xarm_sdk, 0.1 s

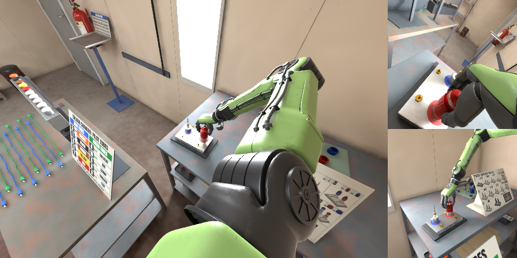R 373 -508 942, 0 0 -100, 99 11 0, 40, tips 15 18 125, 24 72 126, 7 73 126, -10 41 66. Base. Head -52 50. Camera 98 -61 1586, 39 -51 -77, -79 -61 0
arm.set_servo_cartesian([373.1, -508.4, 941.6, -179.9, -0.2, 96.3])
arm.set_gripper_position(353)
arm.move_thumb(14.9, 17.9, 124.8)
arm.move_index(24.3, 72.5, 126.0)
arm.move_middle(6.6, 73.1, 125.7)
arm.move_ring(-10.2, 40.5, 65.8)
base.move(0.0, 0.0, 0.0)
head.move(-52.1, 50.0)

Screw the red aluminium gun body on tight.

arm.set_servo_cartesian([372.7, -508.5, 941.4, -179.9, -0.2, 96.3])
arm.set_gripper_position(197)
arm.move_thumb(16.4, 36.3, 120.8)
arm.move_index(23.3, 63.4, 123.5)
arm.move_middle(5.6, 66.0, 123.1)
arm.move_ring(-10.2, 40.6, 62.8)
base.move(-0.1, 0.0, 0.0)
